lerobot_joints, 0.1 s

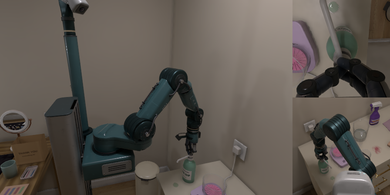R joints 32 -48 34 116 0 30 -74, 470 11 176, 0 0 -100, 0 100 0, 0, tips 0 0 120, 10 1 121, -10 1 121. Torso joints 830. Camera 56 -636 718, 25 92 -31, 97 -26 -1
{"j1.pos": 31.5, "j2.pos": -47.6, "j3.pos": 34.5, "j4.pos": 115.7, "j5.pos": 0.0, "j6.pos": 29.6, "j7.pos": -73.9, "grip.pos": 0, "thumb_x.pos": 0.0, "thumb_y.pos": 0.0, "thumb_z.pos": 119.5, "index_x.pos": 9.7, "index_y.pos": 1.1, "index_z.pos": 120.8, "middle_x.pos": -9.7, "middle_y.pos": 1.2, "middle_z.pos": 120.9, "t1.pos": 830.1}

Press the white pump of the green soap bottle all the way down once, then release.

{"j1.pos": 31.5, "j2.pos": -47.4, "j3.pos": 35.4, "j4.pos": 115.5, "j5.pos": 0.1, "j6.pos": 29.1, "j7.pos": -74.1, "grip.pos": 0, "thumb_x.pos": 0.0, "thumb_y.pos": 10.9, "thumb_z.pos": 113.3, "index_x.pos": 9.7, "index_y.pos": -7.1, "index_z.pos": 116.9, "middle_x.pos": -9.7, "middle_y.pos": -7.1, "middle_z.pos": 116.9, "t1.pos": 829.3}
